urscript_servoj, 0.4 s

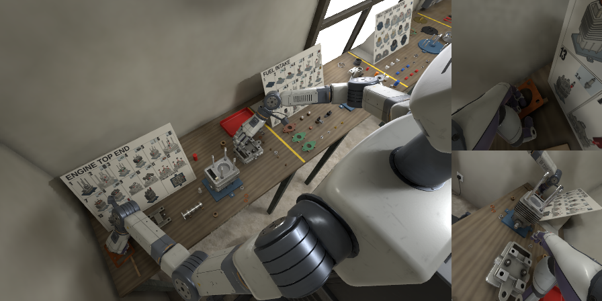R joints 54 37 -80 82 95 -50 -59, 509 -96 93, 0 0 -100, -1 100 0, 96, tips 14 -28 114, 21 121 115, 4 122 115, -13 123 112, -28 118 91. L joints 15 29 4 62 -4 -81 87, 463 573 1, 0 -11 -99, 16 -98 11, 14, tips 17 -27 106, 17 -67 108, 6 -44 74, -10 -41 66, -22 -39 60. Torso joints 867. Base. Camera 88 344 950, 44 -31 -84, -58 -82 0
servoj([0.9461, 0.6372, -1.4048, 1.4326, 1.6653, -0.8797, -1.0359]) # right
rq_move(0) # right
set_thumb([0.014, -0.028, 0.114]) # right
set_index([0.021, 0.121, 0.115]) # right
set_middle([0.004, 0.122, 0.115]) # right
set_ring([-0.013, 0.123, 0.112]) # right
set_little([-0.028, 0.118, 0.091]) # right
servoj([0.2658, 0.5053, 0.0755, 1.0830, -0.0728, -1.4082, 1.5183]) # left
rq_move(219) # left
set_thumb([0.017, -0.027, 0.106]) # left
set_index([0.017, -0.067, 0.108]) # left
set_middle([0.006, -0.044, 0.074]) # left
set_ring([-0.010, -0.041, 0.066]) # left
set_little([-0.022, -0.039, 0.060]) # left
set_torso([0.867])
set_base([0.000, 0.000, 0.0000])

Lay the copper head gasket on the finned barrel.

set_thumb([0.015, -0.028, 0.114]) # right
set_index([0.022, 0.121, 0.114]) # right
set_ring([-0.013, 0.122, 0.112]) # right
set_little([-0.029, 0.118, 0.091]) # right
servoj([0.2609, 0.5060, 0.0777, 1.0934, -0.0716, -1.4142, 1.5175]) # left
rq_move(238) # left
set_thumb([0.018, -0.032, 0.106]) # left
set_index([0.018, -0.063, 0.108]) # left
set_ring([-0.010, -0.041, 0.067]) # left
set_little([-0.021, -0.039, 0.059]) # left
set_base([0.000, 0.000, -0.0003])
